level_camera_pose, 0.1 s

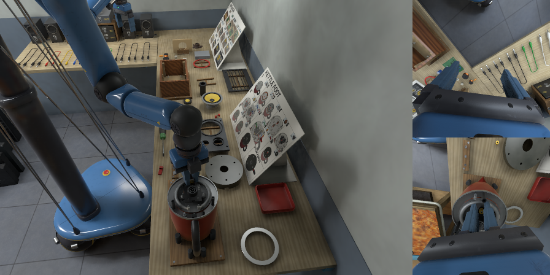R -46 623 458, 0 100 0, 90 0 43, 16. L -439 570 1438, 0 100 0, -80 0 60, 94. Base. Camera 841, 0 70 71, 100 0 0
R488656364500600500590500543016 L390642609500600500420500560094 B500500500

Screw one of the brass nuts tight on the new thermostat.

R488656364500600500581500558016
